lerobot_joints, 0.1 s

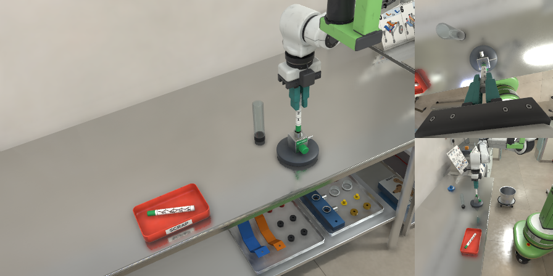R joints 42 87 -104 142 77 -85 -76, 666 121 181, 0 -1 -100, -4 -100 1, 14. Torso joints 476. Base. Camera -91 631 856, 73 -24 -65, -40 -91 -12
{"j1.pos": 41.6, "j2.pos": 86.6, "j3.pos": -103.5, "j4.pos": 141.8, "j5.pos": 77.4, "j6.pos": -84.7, "j7.pos": -76.4, "grip.pos": 14, "t1.pos": 475.5, "forward.pos": 0.0, "left.pos": 0.0, "turn_left.pos": 0.0}

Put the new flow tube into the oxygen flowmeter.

{"j1.pos": 41.7, "j2.pos": 86.0, "j3.pos": -104.4, "j4.pos": 141.5, "j5.pos": 76.4, "j6.pos": -84.5, "j7.pos": -76.5, "grip.pos": 10, "t1.pos": 475.5, "forward.pos": 0.1, "left.pos": 0.0, "turn_left.pos": 0.0}
